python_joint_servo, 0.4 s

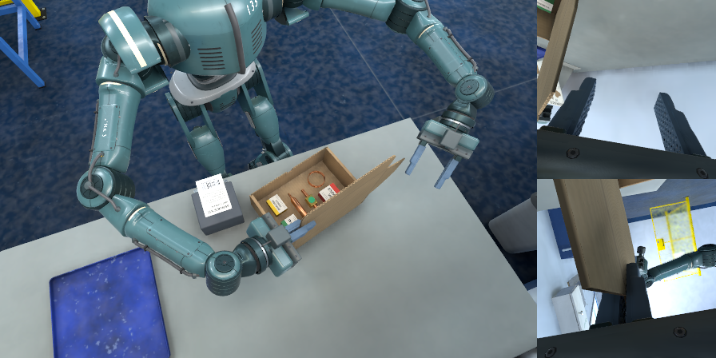R joints 74 39 -71 68 142 -67 -76, 571 -98 246, -1 94 -34, -100 -1 0, 3. L joints 77 48 -72 70 120 -57 -54, 629 205 222, 36 -73 -58, 90 44 0, 60. Torso joints 389. Base. Camera 679 -264 876, -35 23 -91, 56 83 -1
right.servo_j([1.298, 0.681, -1.235, 1.188, 2.473, -1.170, -1.332])
right.gripper.move(0.003)
left.servo_j([1.347, 0.831, -1.253, 1.229, 2.096, -1.003, -0.938])
left.gripper.move(0.060)
torso.move(0.389)
base.move(0.000, 0.000, 0.000)

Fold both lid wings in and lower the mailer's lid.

right.servo_j([1.295, 0.680, -1.235, 1.186, 2.473, -1.169, -1.334])
right.gripper.move(0.000)
left.servo_j([1.297, 0.929, -1.240, 1.385, 2.145, -0.969, -0.963])
torso.move(0.390)
